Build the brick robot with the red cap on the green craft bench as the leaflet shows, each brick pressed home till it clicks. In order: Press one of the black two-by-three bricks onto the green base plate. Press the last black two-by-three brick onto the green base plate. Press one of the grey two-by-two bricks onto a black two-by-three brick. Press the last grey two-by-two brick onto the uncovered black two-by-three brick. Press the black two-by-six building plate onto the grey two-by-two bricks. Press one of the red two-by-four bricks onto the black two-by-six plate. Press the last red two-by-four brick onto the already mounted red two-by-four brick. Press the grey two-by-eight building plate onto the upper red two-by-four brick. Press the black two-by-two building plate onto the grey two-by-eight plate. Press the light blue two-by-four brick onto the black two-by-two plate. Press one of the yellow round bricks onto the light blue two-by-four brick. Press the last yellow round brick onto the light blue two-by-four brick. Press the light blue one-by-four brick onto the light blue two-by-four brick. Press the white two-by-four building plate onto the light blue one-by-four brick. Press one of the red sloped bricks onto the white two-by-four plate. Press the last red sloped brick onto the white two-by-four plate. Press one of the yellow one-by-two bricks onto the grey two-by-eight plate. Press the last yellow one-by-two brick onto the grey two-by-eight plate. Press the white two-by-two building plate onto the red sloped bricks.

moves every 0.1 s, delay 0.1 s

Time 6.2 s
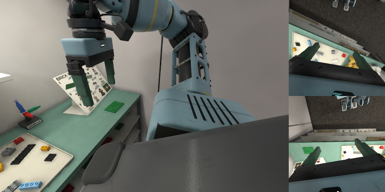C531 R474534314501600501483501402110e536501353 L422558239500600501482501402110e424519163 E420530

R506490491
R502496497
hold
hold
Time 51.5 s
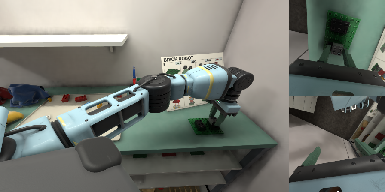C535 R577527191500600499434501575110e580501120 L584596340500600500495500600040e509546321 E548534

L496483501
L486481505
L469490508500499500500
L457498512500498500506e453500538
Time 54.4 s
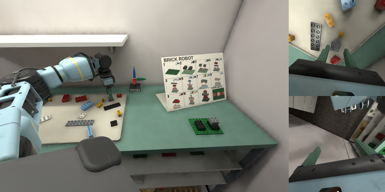C535 R577528191500600499434501575110e580501120 L447596394500600500451500587046e400547333 E548534

L503503498
L504508497
L503513498
L501515499
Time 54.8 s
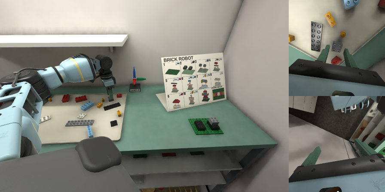C535 R577528191500600499434501575110e580501120 L448598394500600500451500587046e400547333 E548534

L500511500
L500505500500500500460
L500501500500500500460
L500500500500500500460
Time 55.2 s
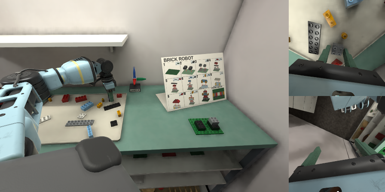C535 R577528191500600499434501575110e580501120 L448602394500600500451500587031e400547333 E548534

L500500500500500500469
L500498500
L500488500
L504478499
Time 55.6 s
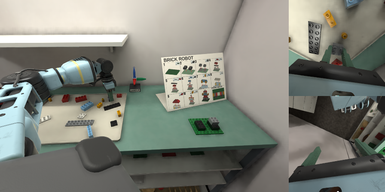C535 R577528191500600499434501575110e580501120 L448600394500600500451500587031e400547333 E548534

L523479490500501500500
L544486481500503500500
Re500500501 L556494476500505501500e521498513
L559498474499506500500
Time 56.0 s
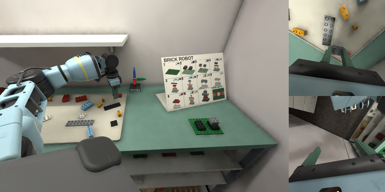C535 R577528191500600499434501575110e580501120 L464594387500600501455499589031e405547337 E548534

L559499473500507500500
L559501472499508500500
L560501473499509499500
L560501474500509499500
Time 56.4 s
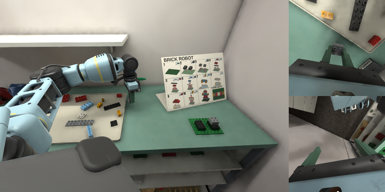C535 R577527191500600499434501575110e580501120 L486593376500600500464500593031e416546342 E548534

L560500474500509500500e543498512
L559500473500509500500e549497511
L560500473500510499500e551498508
L559500473500510500500e551500504
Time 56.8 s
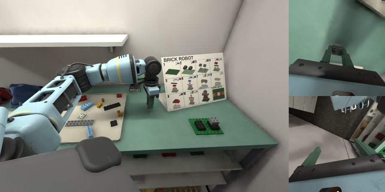C535 R577527191500600499434501575110e580501120 L512593364499600500477500597031e435545347 E548534

L560497475500509499500e553498500
L560499474500508499500e555499496
L560499473500507500500e557499492
L559499473500506500500e558499488
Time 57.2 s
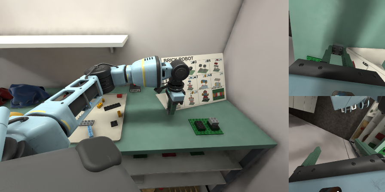C535 R577528191500600499434501575110e580502120 L538593353500600500490500599031e459547348 E548534

L556498475500504500500e553498484
L551497478501503499500e550496481
L541500482
L530502487
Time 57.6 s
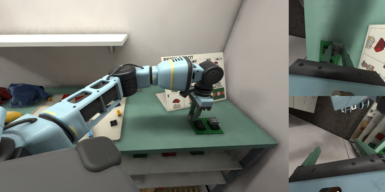C535 R577528191500600499434501575110e580501120 L563592342500600500496500600031e486545339 E548534

L517506493
L507506497
hold
L500502500
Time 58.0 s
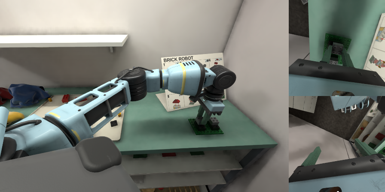C535 R577528191500600499434501575110e580501120 L568594340500600500496500600031e491546336 E548534

hold
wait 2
L500499500
L500498500
L500498500500500502500
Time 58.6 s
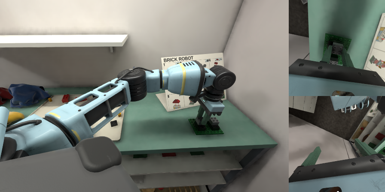C535 R577528191500600499434501575110e580501120 L568594340500600500496500600031e491546336 E548534

L501499501500500505500
L501501500
L500503500
L499504500
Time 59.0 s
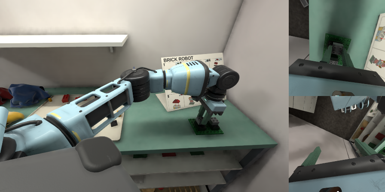C535 R577528191500600499434501575110e580501120 L568594340495600500496499600031e494545334 E548534

L500504500
L500507500
L500510500
L500510500
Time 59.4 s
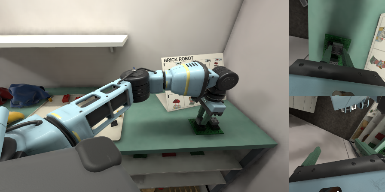C535 R577528191500600499434501575110e580502120 L568596340496600501496499600031e494546335 E548534

hold
L500504500
L500501500
L500500500
hold
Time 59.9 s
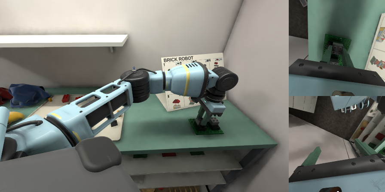C535 R577528191500600499434501575110e580501120 L568596340496600500496499600031e494546335 E548534

hold
L500500500500500500514
L500500500500500500509
hold
hold
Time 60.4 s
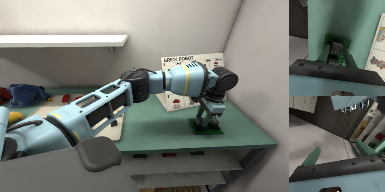C535 R577528191500600499434501575110e580501120 L568596340496600501496499600040e494546335 E548534

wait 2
L498495501
L494484502
L479482507500499500500e480490512
L457491514500498500500e457495523
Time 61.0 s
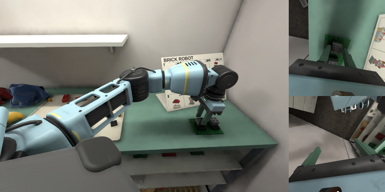C535 R577528191500600499434501575110e580501120 L566591340496600501496499600040e490544337 E548534

L441502519499496500506e440502527
L436506520499494500500e435505523
L436507520500492500500e436505517
L436508520500491500500e435505511
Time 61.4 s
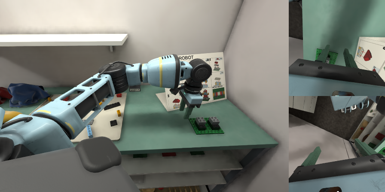C535 R577527191500600499434501575110e580501120 L545590347496600500490500600046e470544345 E548534

L436506520499491499500e435505505
L436504521499490499500e436503500
L436503521500490500500e438502495
R500500500 L436501520500490500500e440501490
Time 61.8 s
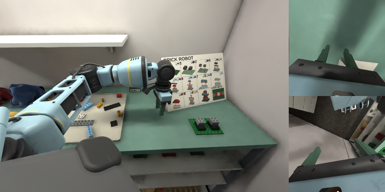C535 R577528191500600499434501575110e580501120 L517594356498600499476500597046e442546348 E548534

L436499520500490500500
L437500520500491500500
L437501521500492500500
L437500521500492499500
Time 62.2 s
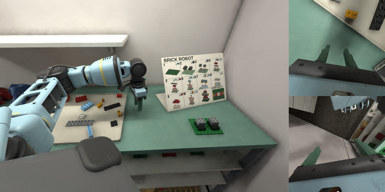C535 R577528191500600499434501575110e580502120 L486595366499600500461500592046e412547340 E548534

L439500519500493500500
L443500518500495500500
L453501515500497500500
L468504511
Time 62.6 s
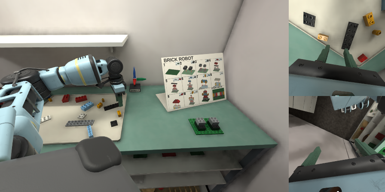C535 R577528191500600499434501575110e580502120 L461595375500600499453501588046e396546330 E548534

L483505506
L494503502
hold
L500500500
